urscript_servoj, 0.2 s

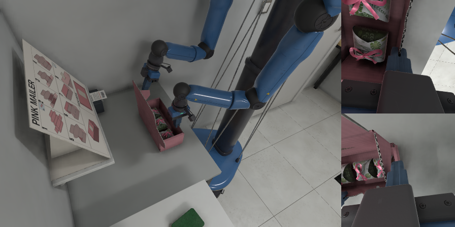R joints -9 -1 115 -2 -95 8, 483 -162 174, 32 1 -95, 1 -100 -1, 0. L joints -29 1 97 0 -98 -60, 397 42 77, 0 0 -100, -100 -2 0, 3. Torso joints 789. Base. Camera 772 572 875, -35 -56 -75, -89 45 8
servoj([-0.1521, -0.0215, 2.0117, -0.0385, -1.6628, 0.1351]) # right
rq_move(255) # right
servoj([-0.5003, 0.0155, 1.7000, -0.0005, -1.7181, -1.0541]) # left
rq_move(248) # left
set_torso([0.789])
set_base([0.000, 0.000, 0.0000])

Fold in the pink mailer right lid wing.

servoj([-0.1392, -0.0778, 2.1235, -0.0303, -1.7256, 0.1047]) # right
rq_move(184) # right
servoj([-0.4999, 0.0153, 1.6990, 0.0008, -1.7167, -1.0591]) # left
rq_move(255) # left
set_base([0.000, 0.000, -0.0001])
